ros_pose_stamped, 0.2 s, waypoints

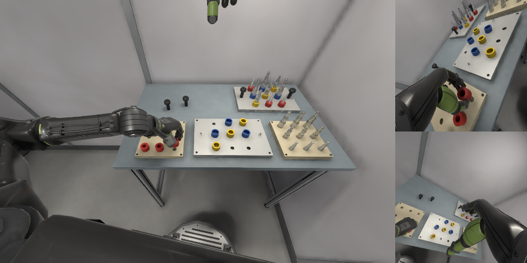R 424 43 495, 0 0 -100, 100 0 0, 96, tips 15 -12 123, 21 106 124, 4 106 125, -13 107 122, -28 104 102. L 414 168 79, 1 -1 -100, -92 39 -2, 28, tips 15 -23 124, 24 -66 126, 6 -65 126, -10 -40 63, -21 -39 57. Base. Camera 97 16 551, 62 11 -77, 18 -98 0
right_pose: {position: {x: 0.4238, y: 0.0431, z: 0.4952}, orientation: {x: 0.707, y: 0.707, z: -0.001, w: 0.000}}
right_gripper: {position: 0.0960}
right_thumb: {thumb_x: 0.0150, thumb_y: -0.0120, thumb_z: 0.1231}
right_index: {index_x: 0.0211, index_y: 0.1056, index_z: 0.1242}
right_middle: {middle_x: 0.0040, middle_y: 0.1063, middle_z: 0.1253}
right_ring: {ring_x: -0.0125, ring_y: 0.1067, ring_z: 0.1216}
right_little: {little_x: -0.0281, little_y: 0.1044, little_z: 0.1022}
left_pose: {position: {x: 0.4136, y: 0.1677, z: 0.0787}, orientation: {x: -0.554, y: 0.833, z: -0.007, w: 0.003}}
left_gripper: {position: 0.0276}
left_thumb: {thumb_x: 0.0151, thumb_y: -0.0231, thumb_z: 0.1245}
left_index: {index_x: 0.0237, index_y: -0.0662, index_z: 0.1257}
left_middle: {middle_x: 0.0060, middle_y: -0.0652, middle_z: 0.1256}
left_ring: {ring_x: -0.0098, ring_y: -0.0398, ring_z: 0.0630}
left_little: {little_x: -0.0209, little_y: -0.0390, little_z: 0.0570}
base: {forward: 0.0000, left: 0.0000, turn_left: 0.000}

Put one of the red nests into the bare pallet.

right_pose: {position: {x: 0.4241, y: 0.0432, z: 0.4950}, orientation: {x: 0.707, y: 0.707, z: 0.000, w: 0.000}}
right_thumb: {thumb_x: 0.0149, thumb_y: -0.0120, thumb_z: 0.1231}
left_pose: {position: {x: 0.4195, y: 0.1352, z: 0.0966}, orientation: {x: -0.554, y: 0.833, z: -0.007, w: 0.002}}
left_gripper: {position: 0.0128}
left_thumb: {thumb_x: 0.0158, thumb_y: -0.0337, thumb_z: 0.1227}
left_index: {index_x: 0.0229, index_y: -0.0617, index_z: 0.1247}
left_middle: {middle_x: 0.0056, middle_y: -0.0588, middle_z: 0.1235}
left_ring: {ring_x: -0.0098, ring_y: -0.0399, ring_z: 0.0606}
left_little: {little_x: -0.0199, little_y: -0.0390, little_z: 0.0544}
base: {forward: -0.0001, left: 0.0002, turn_left: 0.001}
